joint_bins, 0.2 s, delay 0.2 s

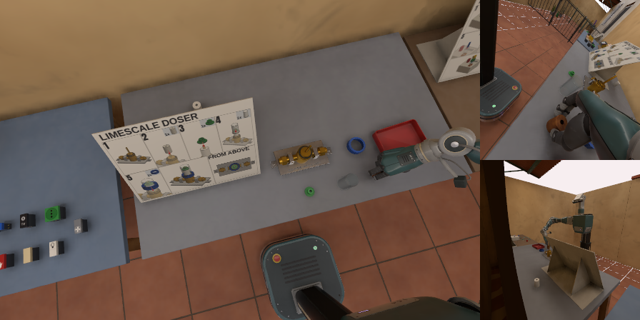R joints 96 77 -123 111 -58 49 101, 385 -242 33, 0 0 -100, -1 100 0, 23, tips 15 27 124, 24 64 125, 7 66 125, -10 43 56, -22 42 51. Torso joints 713. Base. Camera 324 248 832, 27 -5 -96, -24 -97 -1

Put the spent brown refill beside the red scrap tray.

128 128 128 128 128 128 128 87 128 125 128 128 132 128 128 131 128 128 128 128 128 128 128 128 128 128 128
